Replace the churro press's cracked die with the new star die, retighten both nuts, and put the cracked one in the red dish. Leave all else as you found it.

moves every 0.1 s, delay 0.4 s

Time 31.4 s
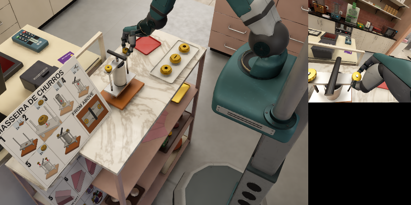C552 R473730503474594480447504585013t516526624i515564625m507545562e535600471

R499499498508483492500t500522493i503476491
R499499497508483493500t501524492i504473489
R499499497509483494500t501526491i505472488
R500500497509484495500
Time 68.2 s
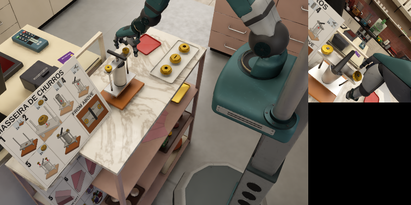C552 R474730502500600500415500553053t515500624i515593625m507543574e535599469

R504500493500499500500
R500500491
R500500490500498500500i501495501
R502500489
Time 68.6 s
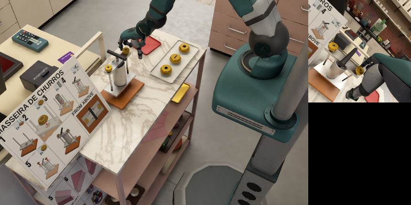C552 R478730499499600500415499553053t515500624i515593625m507543574e537597468

R505500489i501493502
R507500491500499500500i501491502
R509500494i500490502
R511500496i499489501
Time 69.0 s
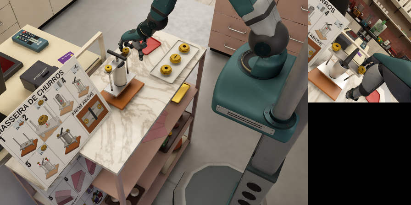C552 R479730497499600500414499551056t515500624i514598624m507543574e537597467

R512501499499501499500i498490501
R511501503499502499500i497493500
R510500506500502500500i497497500
R509501508500503500500i497499500
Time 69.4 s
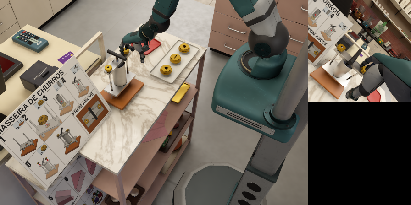C552 R481730493499600501413499550055t515500624i517597625m507543574e537596465

R506500510i498502500
R504500510500503500500i499504499
R500499510i499505499
R498500510500502500500i499507499
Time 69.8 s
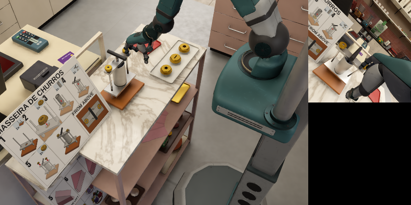C552 R485730493499600500414499551050t515500624i516587626m507543574e538595465

R494500510i499509499
R492500509i500510499
R489500507i501512499
R488500505i502513498
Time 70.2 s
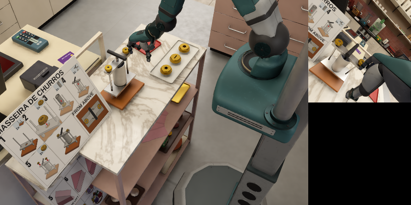C552 R487730496499600500416499554049t515500624i514586626m507543574e539595467

R488500501500499500500i503511498
R489500497500498499500
R491500495i503502500
R493499494500498500500i502499501
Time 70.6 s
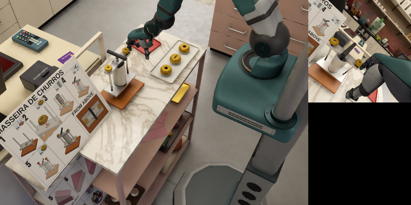C552 R485730499499600500417499555051t515500624i513589626m507543574e539596468

R496500496i501497501
Ri500495501
Ri499494501
Ri499494501
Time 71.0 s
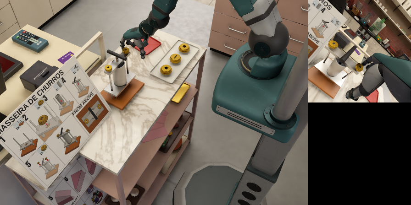C552 R481730499500600500416500554057t515500624i515601624m507543574e538597468

Ri499494501
R500500496500499500500i499493501
R499500492500498500500i499493501
R501499490500498500500i500492501
R503499489500498500500
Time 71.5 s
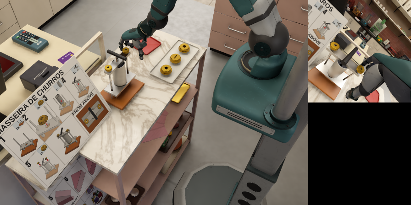C552 R479730498499600500415500553055t515500624i516597625m507543574e537597467

R506500489i501491501
R508500491i500490501
R510500494i499490501
R512500496i499491501
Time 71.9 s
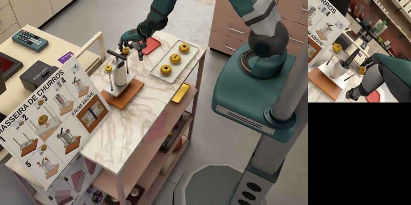C552 R479729496499600500414499551055t515500624i515597625m507543574e537596466

R512500499i498493501
R511500503500502500500i498497500
R509500506i499502500
R507500507500502500500i500506499
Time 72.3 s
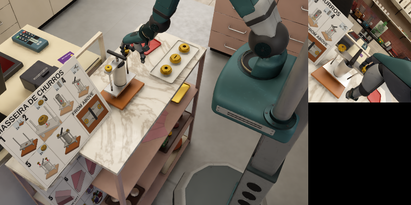C552 R481729492499600500413499550052t515500624i516591626m507543574e537595465

R505500508500502500500i501507499
R503500510500503500500i500508499
R500500511i499509499
R497500512500502500500i498510499
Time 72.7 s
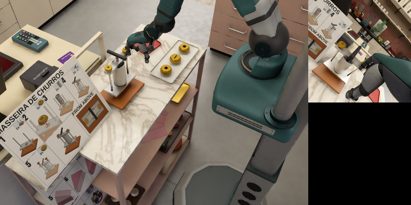C552 R485729493499600500414499551049t515500624i515586626m507543574e539594465

R494500512i498512498
R491500511500501500500i499513498
R489500508i500514498
R488500505i502513498
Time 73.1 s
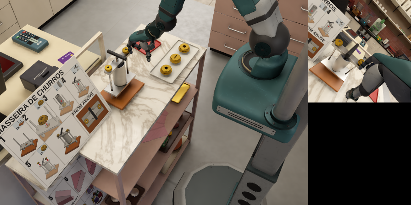C552 R487729496499600500416499554050t515500624i516587626m507543574e540594467

R488500501500499500500i503508498
R490500498500498500500
R492500496500498500500i501495501
R493500495500498500500i500493502
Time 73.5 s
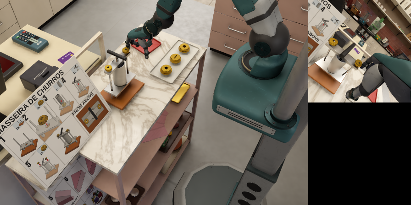C552 R484729500499600500417499555055t515500624i513596625m507543574e539595468

Ri500492502
Ri500493501
Ri500493501
Ri500493501
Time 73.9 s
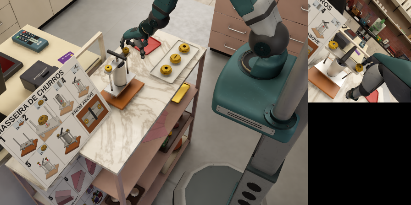C552 R480729499499600500415499553056t515500624i515600624m507543574e538596468

Ri500493501
Ri500492501
R501500498
R500500496500499500500
R500499493500498500500i501491501
R501499490
R503500489500498500500i501490502
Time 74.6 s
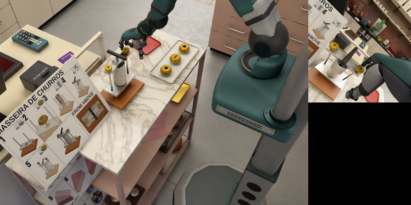C552 R479729499499600500415499553054t515500624i515596625m507543574e537597467

R506500489
R509500490i500488502
R511500493
R512500496i499488501
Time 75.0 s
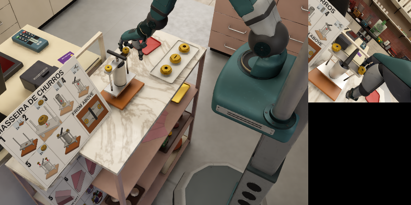C552 R479729496499600500414499551054t515500624i515596625m507543574e537596466

R512500500i498492500
R511500503500502500500i498498499
R510500505i498502499
R508500506500502500500i500508499
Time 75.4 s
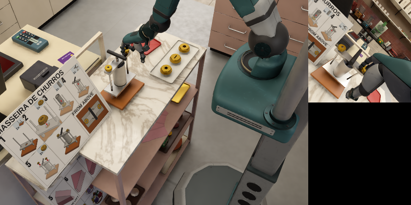C552 R481729492499600500413499550051t515500624i517589627m507543574e538595465

R506500506500502500500i500508500
R504501508499503500500i500509499
R501500511i499508499
R498500512500502500500i499509499
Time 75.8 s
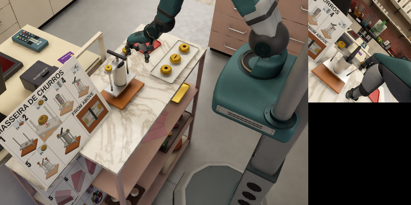C552 R485729493499600501414499551049t515500624i515585626m507543574e539594465

R494500511i499510498
R492500510
R489500508i501511498
R488500505i502512498
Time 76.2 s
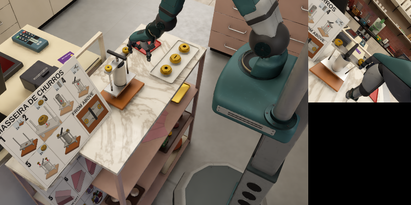C552 R487729496499600500416499554050t515500624i516588626m507543574e540594467

R487500501500499500500
R489500497500498500500
R491500495500498500500i502500500
R492499494500498500500i501497501
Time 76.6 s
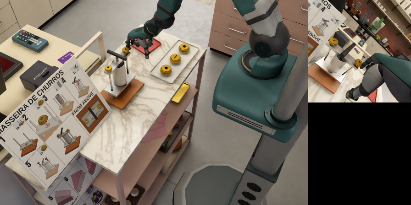C552 R485729500499600500417499555054t515500624i513595625m507543574e539595468

R494500493500498500500i501495501
R496500491500498500500i500494501
R499499491500498500500i500495501
R502499491500498500500i500494501
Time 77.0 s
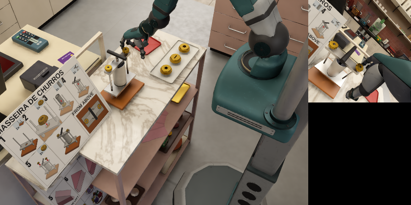C552 R480729499499600500416499554057t515500624i516601624m507543574e538596468

R505499491i500493502
R507499491500499500500i499492502
R509500493i499491502
R511500496i499490501
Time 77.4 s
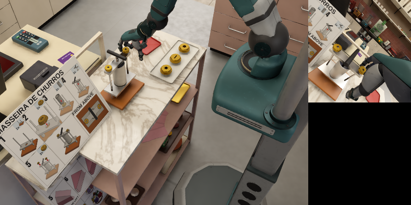C552 R479729496499600500414499551056t515500624i516599624m507543574e537596466

R512500499i498490501
R512500503500502500500
R510500506499503500500
R508499509499503500500i497500500
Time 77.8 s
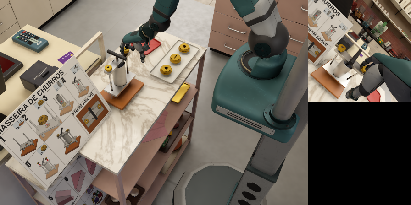C552 R481729492499600500413499550054t515500624i517596626m507543574e538595465

R506499510500503500500i498503499
R504500509i499505499
R501501510500502500500i499506499
R498501511i499508499
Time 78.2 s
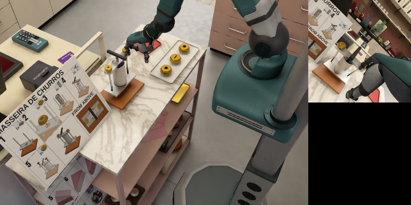C552 R485729493499600500414499552049t515500624i515586626m507543574e539594465

R495501511i500509499
R493500510500501500500i500510499
R490500507i501511498
R488500504i502511498
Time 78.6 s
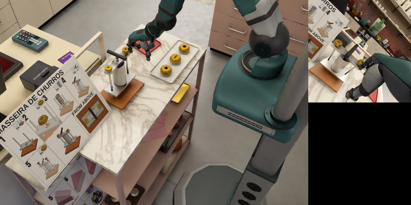C552 R487729496499600500416499554049t515500624i514586626m507543574e540594466

R488500501500498499500i503509498
R489500498
R490500495500498500500i503502500
R492500493500498500500i502499501
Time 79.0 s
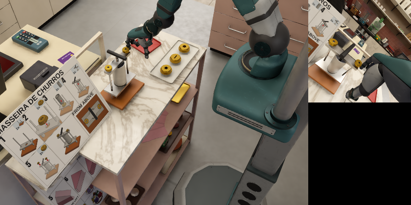C552 R484729500499600500417499555052t515500624i513592625m507543574e540595468

R495500495i500495502
Ri499493502
Ri499492501
hold
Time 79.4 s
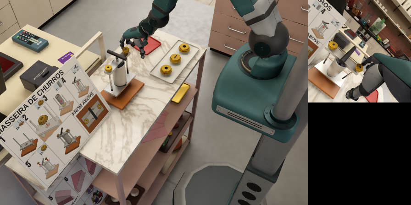C552 R480729499500600500415500553056t515500624i516600624m507543574e538596468

R501500500i500492501
Ri500492501
R501500498i500492501
R501500495500499500500i500491501
R501499492500498500500
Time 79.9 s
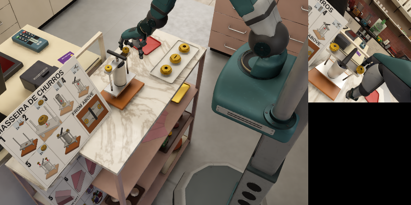C552 R479729498500600500415500553055t515500624i515597625m507543574e538596467

R502499490i501490502
R504500489500498500500i501489502
R506500490i501489502
R509500492i500488501
R510500495
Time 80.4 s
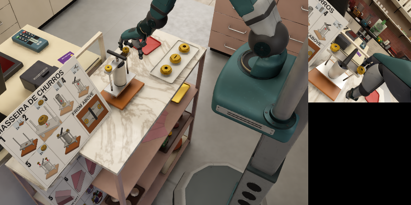C552 R479729497499600500414500552055t515500624i514597624m507543574e538596466

R511500497
R511500500500501500500i498496500
R511500503500502500500i498500500
R510500505500502500500i499506500
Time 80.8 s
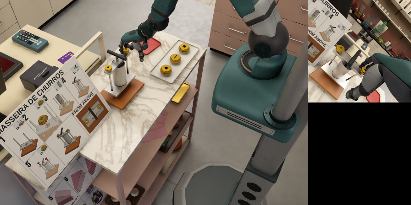C552 R480728493499600500413499550053t515500624i517593626m507543574e538595465

R507499505500502500500i500508499
R505500507500502500500i500509499
R503500510500503500500i499508499
R501500511i499509499
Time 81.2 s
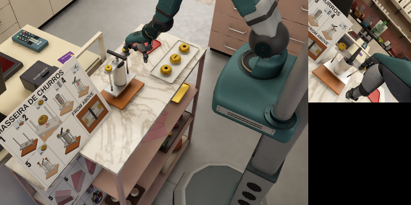C552 R484729493499600500414499551049t515500624i515585626m507543574e539594465

R498500511500502500500i499509498
R494500510i500509498
R491500508i501510498
R490501506
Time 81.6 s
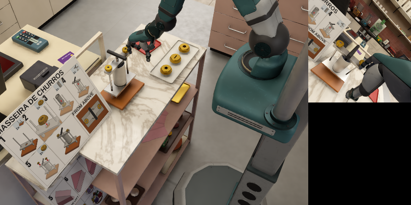C552 R487728495499600500415499553051t515500624i516589626m507543574e540594466

R489500504
R489499500500499500500
R490499498500498500500i502498501
R491500496500498500500i501497501
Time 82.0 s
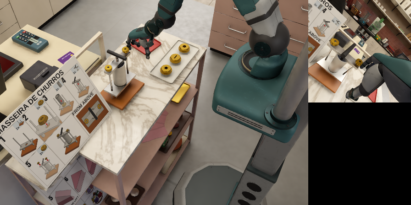C552 R486728499499600500417499555053t515500624i513594625m507543574e540594468

R492501494500498500500i501495501
R494500492500498500500i500495501
R497500491500498500500i500495501
R500499490500498500500i500495501
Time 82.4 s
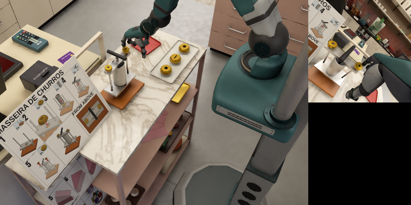C552 R481728500499600500416499554056t515500624i515600624m507543574e539596468

R503500490500498500500i500494501
R505500491i499493501
R507500493i499493501
R510500496i498493501
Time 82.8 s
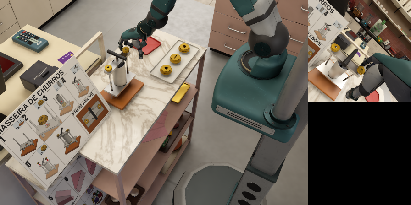C552 R479728497499600500414499552055t515500624i516597625m507543574e538596466

R511500499
R511500502500501500500
R511500504500502500500i497499500
R510500506500503500500i497502499
